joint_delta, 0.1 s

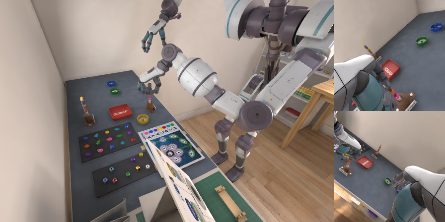R joints 30 146 -38 134 29 -1 101, 483 -497 262, 0 0 -100, 100 0 0, 119, tips 21 -13 152, 30 130 154, 6 130 155. L joints 80 5 -63 99 24 -91 48, 682 -238 102, 0 0 -100, -92 38 0, 0, tips 24 -43 134, 28 -70 136, 9 -56 79. Torso joints 438. Base. Camera 1036 446 557, -46 -66 -59, -83 55 3

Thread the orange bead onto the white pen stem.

L496501498499497505500501t501493497i500507496m500501501 B500500500
